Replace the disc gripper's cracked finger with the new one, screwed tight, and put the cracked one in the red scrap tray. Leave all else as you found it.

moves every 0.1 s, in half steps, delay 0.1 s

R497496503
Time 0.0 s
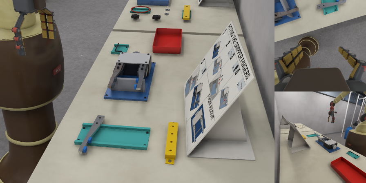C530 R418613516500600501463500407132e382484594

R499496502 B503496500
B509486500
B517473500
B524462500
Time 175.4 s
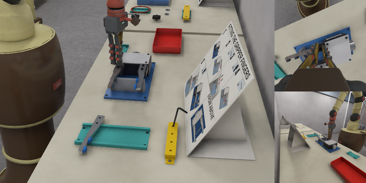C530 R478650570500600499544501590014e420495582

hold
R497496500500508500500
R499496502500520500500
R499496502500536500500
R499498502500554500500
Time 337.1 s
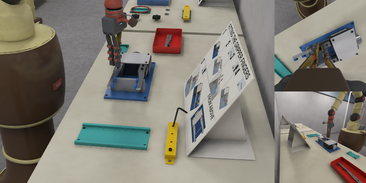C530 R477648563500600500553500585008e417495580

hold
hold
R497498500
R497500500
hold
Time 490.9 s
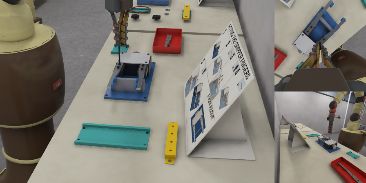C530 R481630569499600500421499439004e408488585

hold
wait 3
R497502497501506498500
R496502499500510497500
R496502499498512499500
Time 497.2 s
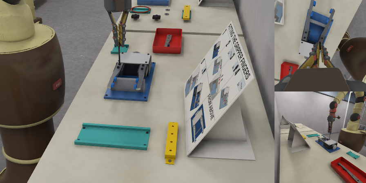C530 R480630569500600499403500477004e407488585

hold
hold
hold
hold
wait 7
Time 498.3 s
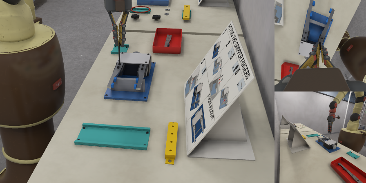C530 R480630568500600500402500478004e407488584

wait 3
R497502497501506498500
R497502497501510498500
R497502500498512499500
R497502500498512499500
R498502499500512500500
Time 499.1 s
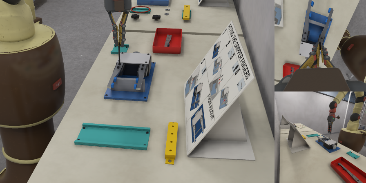C530 R480630568500600500402500482004e407488585

R497504497501512498500
R497502497501512498500
R497502497501512498500
R498502499500510500500
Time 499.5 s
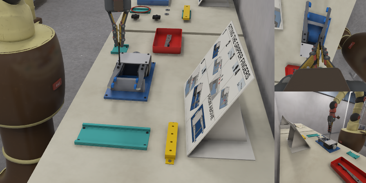C530 R480630568500600500401500488004e407488584

R498502499500508500500
R497502497501508498500
R497502497501508498500
hold
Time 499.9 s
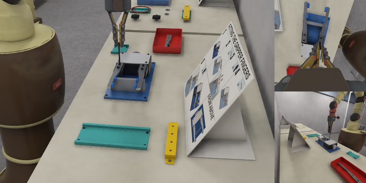C530 R480630568500600500400500493004e407488584

R497502500498506499500
hold
hold
R497504497501504498500
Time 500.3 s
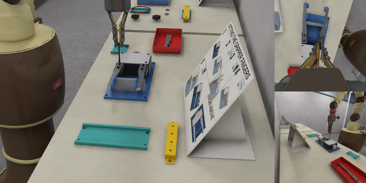C530 R480630569500600499400500494004e407488585

hold
R497502497
hold
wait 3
R498502499500506500500
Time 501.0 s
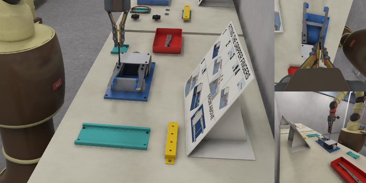C530 R480630568500600500400500495004e407488585

R498502499500510500500
R498502499500512500500
R497502497501514498500
R497502497501514498500
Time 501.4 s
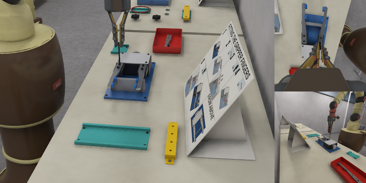C530 R480630568500600499400499499004e407488585

R496502499500514497500
R497502500498514499500
R498502499500514500500
R497504497501512498500
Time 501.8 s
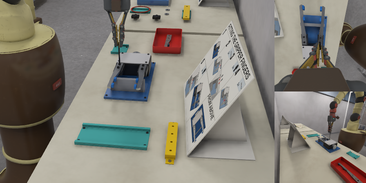C530 R479630569500600499400500507004e407488585

hold
R497502497
hold
hold
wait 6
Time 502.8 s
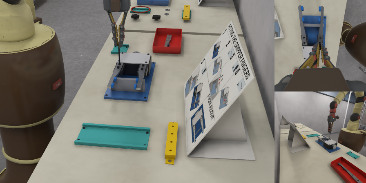C530 R479630568500600500400500509004e407488585

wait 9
R498498499500498500500
R498500499500494500500
R498500499500492500500
R498498499500490500500
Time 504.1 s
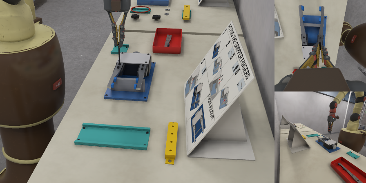C530 R479630568500600500400500507004e407488585

R498496499
hold
R498492499
R498488499
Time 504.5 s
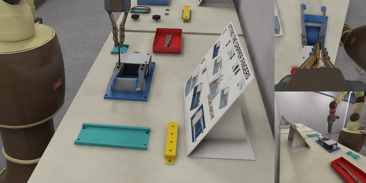C530 R480630568500600500400500503004e407488584

R498486499
R498486499
hold
hold
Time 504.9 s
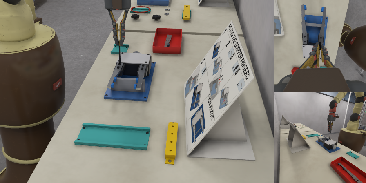C530 R480629568500600500400500503004e406487585

hold
R497498497501490498500
R497498497501480498500
R497496497500470500500
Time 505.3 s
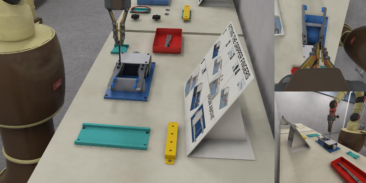C530 R480629568500600500400500500004e406487585

R498496496500462500500
R497496495501450498500
R499496494503438500500
R501496493503428500500
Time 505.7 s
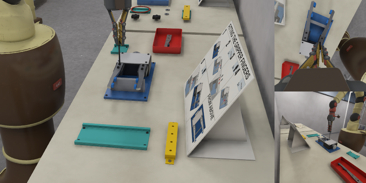C530 R480629568500600500404501471004e405487584

R501496496500420500500
R500496497500416500500
R498494499500414500500
R498494499500414500500
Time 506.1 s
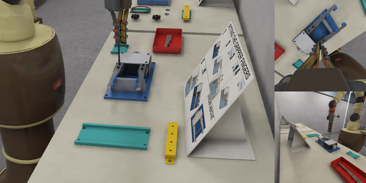C530 R480628567500600501436501423004e406488584

R498496499500414500500
R498496499500414500500
R497496497501414498500
R494496498500414497500
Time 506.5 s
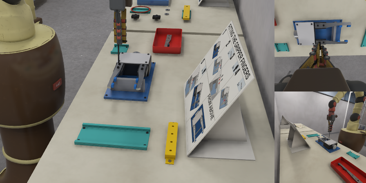C530 R481628567499600501494501400004e407488584

R493496499498414499500
R494496498500414500500
R494496498500414500500
R494498498500414500500
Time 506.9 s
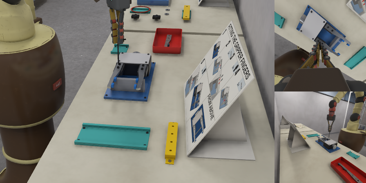C530 R480628567499600500556501417004e406487584

R491496498500414500500
R491496498500414500500
R491496498498414499500
R490498497498412499500
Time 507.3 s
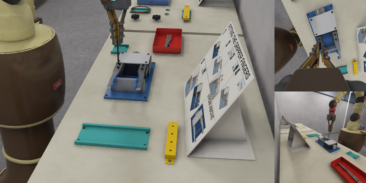C530 R479628566499600500594501467004e405487584

R489498494500412500500
R491498492500414500500
R494498492500416500500
R494498492500424500500
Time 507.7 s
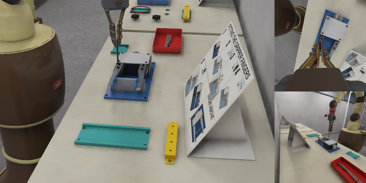C530 R478628565500600499595501531004e404487584

R494498492500432500500
R494498492501444498500
R494498492501454498500
R495498493500466500500
